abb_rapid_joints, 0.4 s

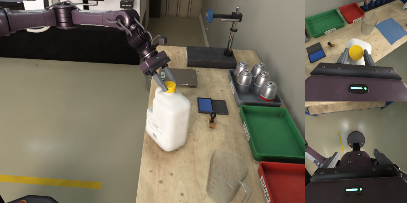R joints 168 16 -124 80 49 115 -78, 306 -25 661, 0 0 -100, 0 -100 0, 110. L joints 82 42 -73 69 -53 -1 76, 738 197 267, 59 -41 -69, -57 -82 -1, 46. Torso joints 856. Camera 714 -591 795, -4 79 -61, 100 7 3
T_ROB_R: MoveAbsJ [168.3,16.4,-123.7,80.0,49.1,115.2,-78.0], vmax, fine, tool0;
T_ROB_R: g_MoveTo 110.0;
T_ROB_L: MoveAbsJ [81.7,42.4,-73.1,68.7,-52.7,-0.9,76.4], vmax, fine, tool0;
T_ROB_L: g_MoveTo 46.0;
Set_torso [856.0];

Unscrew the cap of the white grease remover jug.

T_ROB_R: MoveAbsJ [168.2,16.3,-123.6,79.8,49.0,115.3,-78.0], vmax, fine, tool0;
T_ROB_L: MoveAbsJ [79.2,41.8,-71.6,76.1,-52.4,-19.3,94.1], vmax, fine, tool0;
T_ROB_L: g_MoveTo 36.4;
